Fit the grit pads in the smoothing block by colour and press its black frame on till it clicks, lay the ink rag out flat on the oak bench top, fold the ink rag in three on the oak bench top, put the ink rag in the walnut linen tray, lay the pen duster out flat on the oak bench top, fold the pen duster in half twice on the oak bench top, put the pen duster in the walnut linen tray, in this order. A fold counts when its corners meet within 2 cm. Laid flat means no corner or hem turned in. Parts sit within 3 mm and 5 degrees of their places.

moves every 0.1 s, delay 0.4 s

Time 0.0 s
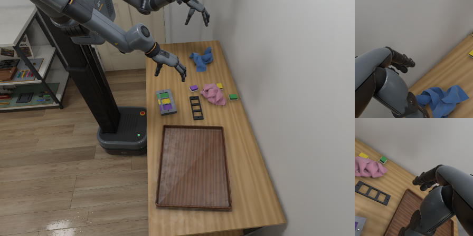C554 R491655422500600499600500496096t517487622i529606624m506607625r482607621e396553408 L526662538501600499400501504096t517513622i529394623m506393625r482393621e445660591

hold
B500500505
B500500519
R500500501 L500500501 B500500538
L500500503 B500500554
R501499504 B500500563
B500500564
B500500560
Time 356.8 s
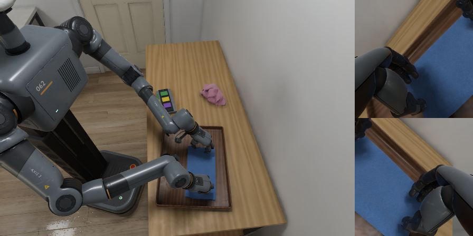C554 R523725319494600499600506506039t517519623i526575624m506575624r487540567e416663294 L528727366495600502404494528040t517481624i526425625m506425625r487460567e444669436

R500503500 L500503500
R501501499
R502500499 L501502500
R505500498 L503502499
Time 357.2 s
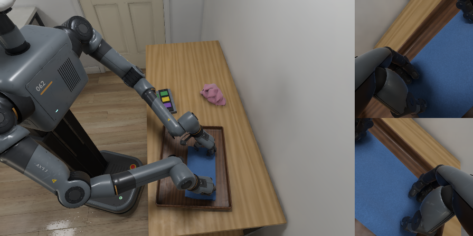C554 R525731319491600499599509506039t517519623i526575624m506575624r487540567e420662298 L530732366492600502405492529040t517481624i526425625m506425625r487460567e446668433

R508500497 L505502497
R510500497 L507502497
R510501497 L507501497i500498501
R511500497 L508501497
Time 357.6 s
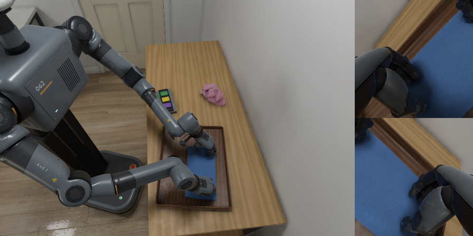C554 R525732319491600499599509506039t517519623i526575624m506575624r487540567e420662299 L531733366493600501405493529039t517481624i526426624m506426624r487460567e446668432

R511500496 L508502496
R511500496 L508502496i500497500m500498501
R511501496 L508502497
R510501496 L507502497
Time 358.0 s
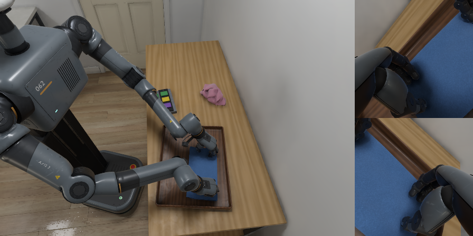C554 R529732318491600499599509506039t517519623i526575624m506575624r487540567e424659301 L533733365493600502405493529039t517481624i526426624m506426624r487460567e448667430

R509500497 L506502497i500497500
R506500498 L504502498m500498501
R503500499 L503502499m500497501
R502500499
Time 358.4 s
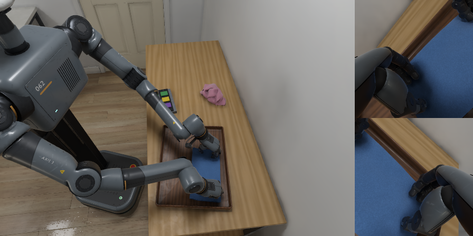C554 R534732316491600499599509506039t517519623i526575624m506575624r487540567e429656306 L536733363493600501405493529039t517481624i526426625m506426624r487460567e450665426

hold
hold
hold
Lm500497501
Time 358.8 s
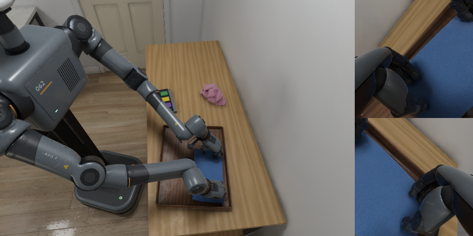C554 R536732316491600499599509506039t517519623i526575624m506575624r487540567e432654308 L538733362493600501405493529039t517481624i526425624m506426624r487460567e451663424

hold
R501501500
hold
Li500499501m500497501
hold
Lm500496501
Li500499500
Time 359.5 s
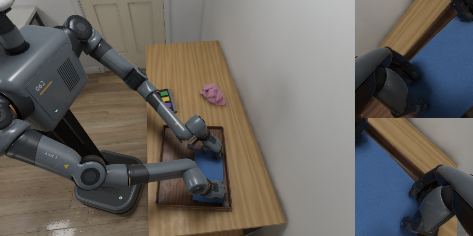C554 R537732315491600499599509506039t517519623i526575624m506575624r487540567e432653309 L539733362493600502405493529040t517481624i526424625m506426625r487460567e451663424

hold
R500500500 L500502501
R500498500 L500501501m500498500
R500495500 L500497501
R500491500 L500492501i500500499
R499486500 L499486500m500500501e503499509
R498480501 L497480501i500501500m500502500
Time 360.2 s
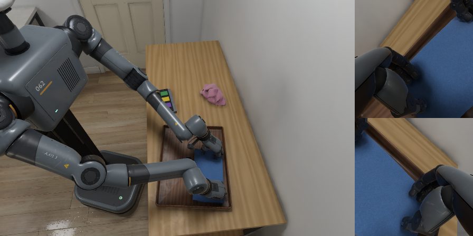C554 R536732316491600499599509506039t517519623i526575624m506575624r487540567e432653309 L539733362493600501405493529041t517481624i526425625m506424625r487460567e451663424

R493474502500501498500e486504476 L493475503500501498500
R487470503500502496500 L489472506499501495500
R479469504499503495500 L481470510498502494500
R473468504499503494500 L475469514498502493500
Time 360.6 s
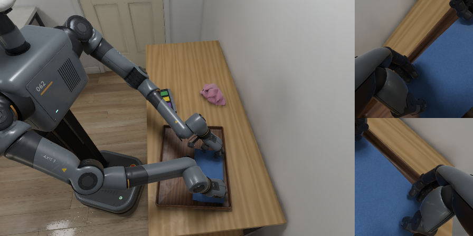C554 R536727316491600499599509506039t517519623i526575624m506575624r487540567e431654306 L538728362493600502405492529041t517481624i526425624m506423625r487460567e452663426

R470472504499503493500 L473472517499502492500
R469476502500503493500 L473475517499502492500
R468479500500503493500 L473478517498502492500
R467480499499504494500 L472480517498502492500
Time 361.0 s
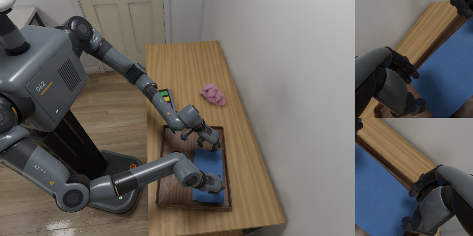C554 R530714317498600498600502503039t517519623i526575624m506575624r487540567e422657295 L532716365500600500405500531040t517481624i526425625m506425625r487460567e449666436

R465481499499504494500 L471481518498502492500
R463482498499503494500 L470482520498502493500
R461484496499503494500 L468483522499503493500e472499533
R459486494499504493500 L467484522499503492500
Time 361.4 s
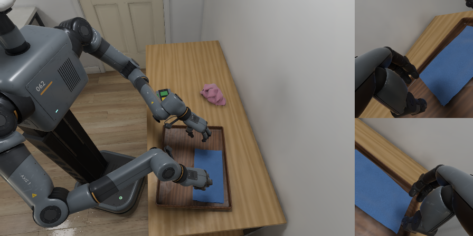C554 R517704317509600497600491498039t517519623i526575624m506575624r487540567e407663285 L521705372513599497407513533040t517481624i526425625m506425625r487460567e439671450

R458488493499504493500e455500490 L467487522498502492500
R457489493499503494500 L466489523498502492500
R458491493499503494500 L467491522499502493500e462490529
R461495493499503495500 L470493521499501494500
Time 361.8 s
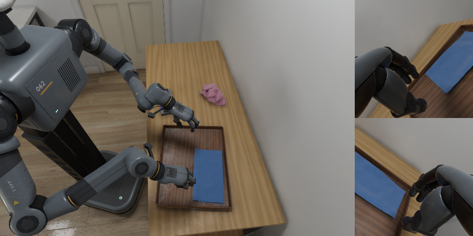C554 R501696316519598495598481493039t517519623i526575624m506575624r487540567e390666280 L508697381524597494410525536040t517481624i526425625m506425625r487460567e426672463

R466498493500502496500 L475495518499501494500
R473499494500502497500 L479498515499501495500
R480500495499501498500 L485500511499501497500
R487501497499501498500 L490501508
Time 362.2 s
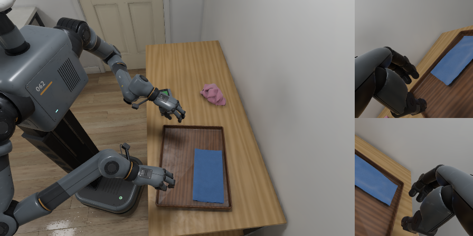C554 R483691312528596493595471488039t517519623i526575624m506575624r487540567e370665276 L494692390535593491415536538040t517481624i526425625m506425625r487460567e410670476

R493502498 L495501504500500499500
R497501499 L498501502
hold
L500500500
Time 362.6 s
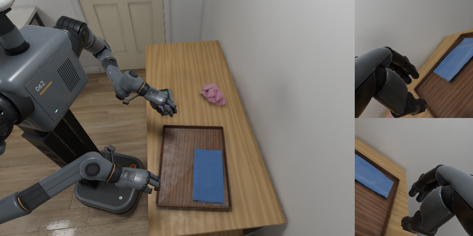C554 R473690310533594491593467487039t517519623i526575624m506575624r487540567e355663277 L486691396541591489418542538040t517481624i526425625m506425625r487460567e396665483

hold
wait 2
B500500501
B500500503
B500500509
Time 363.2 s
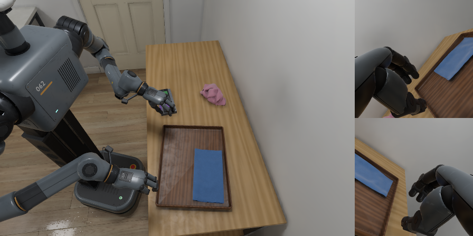C554 R471690309533594491593466486039t517519623i526575624m506575624r487540567e352662277 L485691397542590489418542538040t517481624i526425625m506425625r487460567e394664484

B500500515
B500500522
L500500501 B500500527
B500500533
B500500538
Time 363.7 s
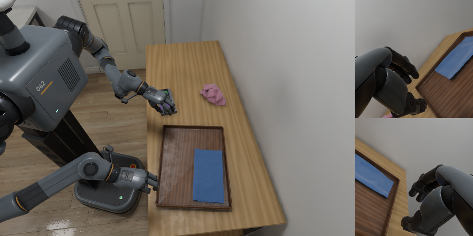C554 R473690311533594492593466487039t517519623i526575624m506575624r487540567e353662277 L485691398542590490417542537040t517481624i526425625m506425625r487460567e393664484

R500500501 B500500543
B500500548
L500500501 B500500553
B500500558
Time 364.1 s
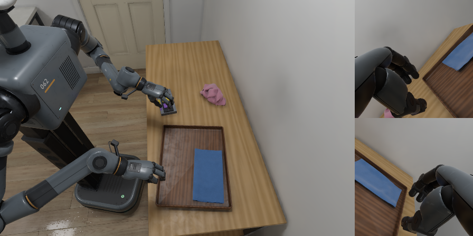C554 R478690320534594495594466496039t517519623i526575624m506575624r487540567e361662276 L483691408542590493415542530040t517481624i526425625m506425625r487460567e385664486

B500500562
B500500566
L499500500 B500500570
R500500501 B500500573
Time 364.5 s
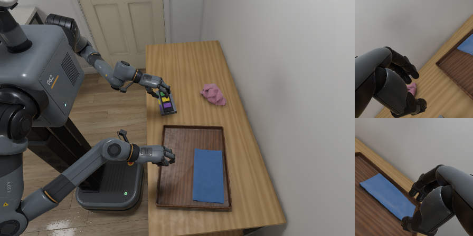C554 R487690337534594500594466510039t517519623i526575624m506575624r487540567e377662276 L478691425543590500411542517040t517481624i526425625m506425625r487460567e370664487

B500500577
B500500579
Le501498503 B500500583
B500500584
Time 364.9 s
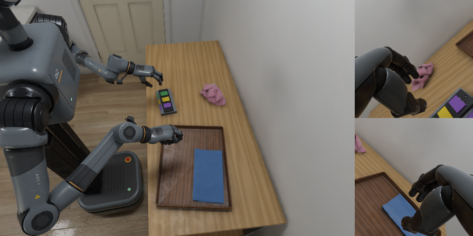C554 R494690362534594506590466528039t517519623i526575624m506575624r487540567e397662280 L468691446542590508409542499040t517481624i526425625m506425625r487460567e350664485

B500500586
R500500500 B500500587
B500500587
B500500587
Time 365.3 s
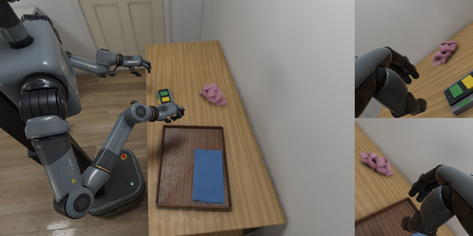C554 R495690392531594514581466549039t517519623i526575624m506575624r487540567e421663290 L450691468539590518412542477040t517481624i526425625m506425625r487460567e327664479

B500500588
B500500587
B500500585
B500500584
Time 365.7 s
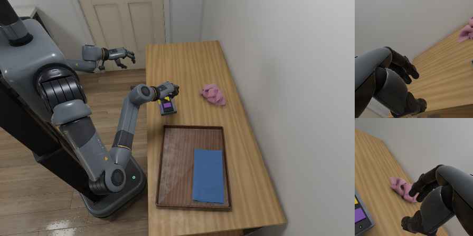C554 R489691425526594522565466568039t517519623i526575624m506575624r487540567e443663306 L425691486533590527421542456040t517481624i526425625m506425625r487460567e304663465

B500500583
B500500580
B500500576
B500500574
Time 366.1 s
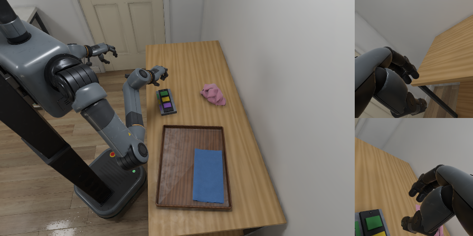C554 R474691454520594528546466582039t517519623i526575624m506575624r487540567e460663328 L398691497525590535435542437040t517481624i526425625m506425625r487460567e285663446

B500500570
B500500567
B500500562
B500500557
